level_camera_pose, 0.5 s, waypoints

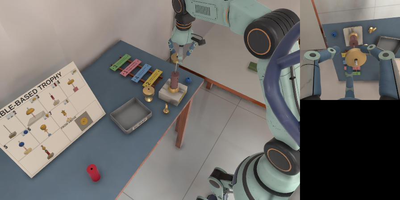R 135 704 786, 4 100 1, -94 4 -35, 57, tips 0 -35 146, 33 17 146, -33 17 146. Base. Camera 976, 0 79 61, 100 0 0
R534676447504600501406504465057t500500500i500500500m500500500 B500500500

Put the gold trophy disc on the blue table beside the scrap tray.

R534666447500600500406500465042t500501500i495499499m505499499
